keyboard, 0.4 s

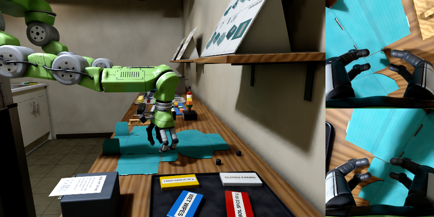R -18 310 748, -10 99 8, -50 -11 86, 43, tips 18 -30 131, 18 29 131, -18 29 130, -18 -29 131. L -23 311 1103, -10 99 -8, 48 12 87, 43, tips 18 30 130, 18 -29 131, -18 -29 131, -18 29 131. Base. Camera 361, -1 21 98, 100 3 0

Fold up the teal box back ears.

R> d3 f1 s3 k1 q1 z4 L> d3 f1 w3 e1 z5
